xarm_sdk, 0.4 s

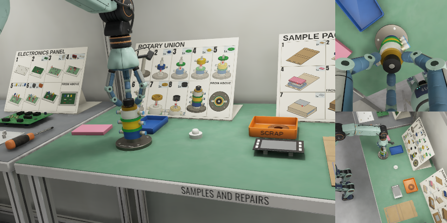R 537 -26 139, 0 0 -100, -89 -45 0, 42, tips 0 -29 146, 26 14 147, -26 15 146. Camera -226 -483 352, 88 39 -28, 38 -92 -9
arm.set_servo_cartesian([537.5, -26.2, 138.5, -180.0, -0.1, -63.1])
arm.set_gripper_position(253)
arm.move_thumb(0.0, -28.6, 146.1)
arm.move_index(25.5, 14.3, 146.7)
arm.move_middle(-25.6, 15.1, 146.4)

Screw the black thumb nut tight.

arm.set_servo_cartesian([537.3, -26.9, 139.1, -180.0, -0.1, -16.0])
arm.move_thumb(0.0, -29.0, 146.1)
arm.move_index(25.4, 14.2, 146.7)
arm.move_middle(-25.7, 15.0, 145.8)
